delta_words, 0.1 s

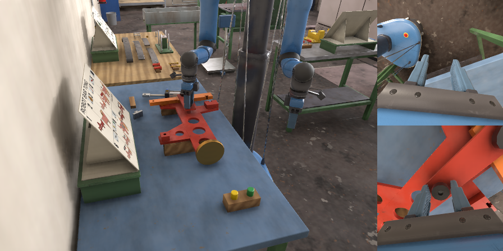R 5 645 1218, 0 100 0, 33 0 95, 42. L 437 617 1004, 0 100 0, -34 0 -94, 46. Base. Camera 765, 0 54 84, 100 0 0

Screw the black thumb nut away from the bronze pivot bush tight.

R left 1 ccw 28 L right 0 B500500500
